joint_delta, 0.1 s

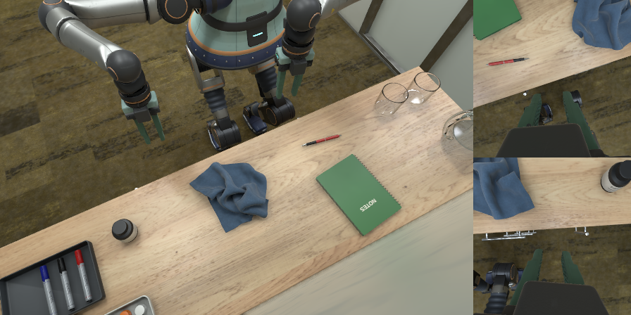R joints 22 101 -11 118 97 -86 34, 358 -429 891, 20 -5 -98, -16 -99 2, 28. L joints 112 2 -90 76 109 -92 63, 424 -63 951, 6 -6 -100, -23 -97 4, 32. Torso joints 202. Camera 828 -391 1592, -40 17 -90, 44 90 -2

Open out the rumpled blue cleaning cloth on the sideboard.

R515501443548417587607500 L475501503509462540422500
